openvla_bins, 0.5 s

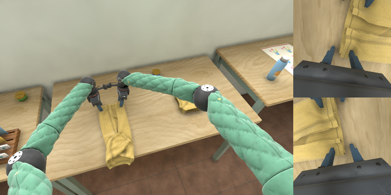R -178 32 1159, -21 73 65, -28 -68 68, 48. L -307 61 1136, 16 67 73, 28 68 -68, 45. Base. Camera 1725, 0 -64 -77

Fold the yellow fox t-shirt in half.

130 133 125 127 128 128 47 129 132 124 128 128 128 45 128 128 128
